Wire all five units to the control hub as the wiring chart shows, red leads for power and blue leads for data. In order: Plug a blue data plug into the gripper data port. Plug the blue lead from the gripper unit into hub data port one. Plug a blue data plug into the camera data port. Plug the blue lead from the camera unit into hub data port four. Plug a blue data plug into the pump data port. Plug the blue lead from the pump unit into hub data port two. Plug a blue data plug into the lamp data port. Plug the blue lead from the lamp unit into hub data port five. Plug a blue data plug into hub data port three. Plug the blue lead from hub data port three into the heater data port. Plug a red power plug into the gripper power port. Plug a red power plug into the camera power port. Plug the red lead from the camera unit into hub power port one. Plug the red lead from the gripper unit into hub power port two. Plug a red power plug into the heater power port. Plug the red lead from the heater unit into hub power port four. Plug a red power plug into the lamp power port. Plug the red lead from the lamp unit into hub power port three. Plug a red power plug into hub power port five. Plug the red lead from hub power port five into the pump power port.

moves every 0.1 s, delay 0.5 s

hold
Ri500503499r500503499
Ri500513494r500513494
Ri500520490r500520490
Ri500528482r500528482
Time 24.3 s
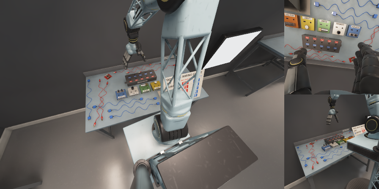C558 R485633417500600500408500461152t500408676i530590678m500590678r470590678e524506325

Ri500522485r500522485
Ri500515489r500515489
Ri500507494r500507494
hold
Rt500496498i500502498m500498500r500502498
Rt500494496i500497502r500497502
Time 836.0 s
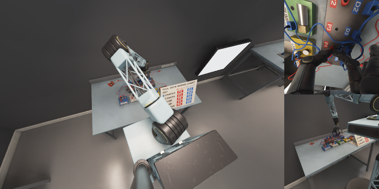C558 R514729446513599503456503590001t500488676i530617663m500512678r470616664e463578375

R500507498i500492505r500492505
R500508498i500493504r500493503
R500508498
R500507498
R501507498r500497501e496508501
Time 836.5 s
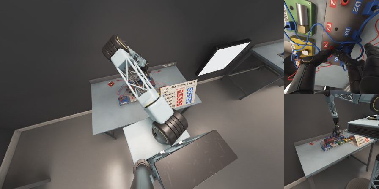C558 R514730446513599503456503590000t500488676i530605671m500512678r470605671e463578375

R500508498
R500508498
hold
hold
R500507498t500511495i500502499m500482492r500503499
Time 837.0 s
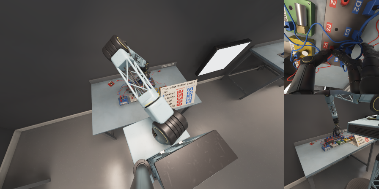C558 R514731446513599504456503590000t500488676i530597676m500512678r470597675e463578375

R500506498t500502498i500513493m500493496r500513493
R500505498t500492499i500517490m500505499r500524486
R500503498t500489500i500523484m500510500r500521487
R499500498t500488501i500517487m500511501r500516489
R500496499t500492501i500510492m500510502r500510492
R500488500t500497501i500505496m500504501
R501480500t500499500m500500501
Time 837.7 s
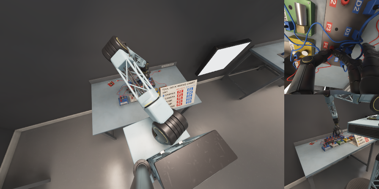C558 R514731446513599504456503590001t500487675i530604672m500512677r470602673e463579375

R502471502501500501500m500498500
R504464506503500502500i500502498e506474490
R507460511504501503500
R511461515505501504500
R519471521507501505500
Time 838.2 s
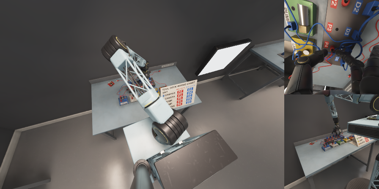C558 R514728445514599503456503590024t500476676i530624658m500523678r470624658e463578374

R525484524507501505500
R518494516504500503500
R506498506502500501500
hold
hold
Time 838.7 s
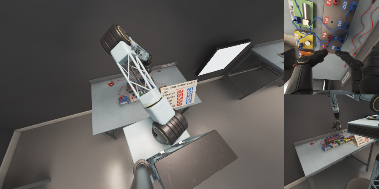C558 R517711450509599509456496590022t500476676i530623659m500522678r470625657e468563370

R515500514503500503500e518499510
R530500527507500506500
R538499533508501507500e549496522
R538499532509501506500
R534503530509500506500
